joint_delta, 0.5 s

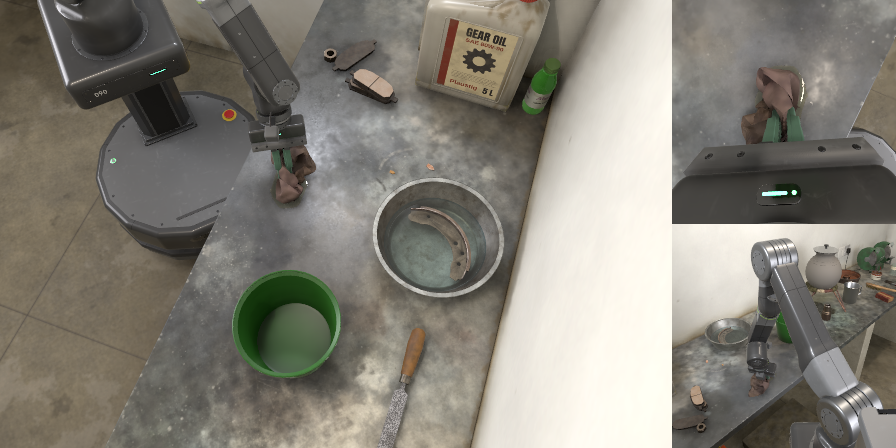R joints -32 58 94 116 -22 108, 486 218 737, 42 -12 -90, -28 -96 0, 8. Torso joints 455. Camera 1070 88 1738, -39 16 -91, 43 90 -3

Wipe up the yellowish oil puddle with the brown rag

R499501499499500502499
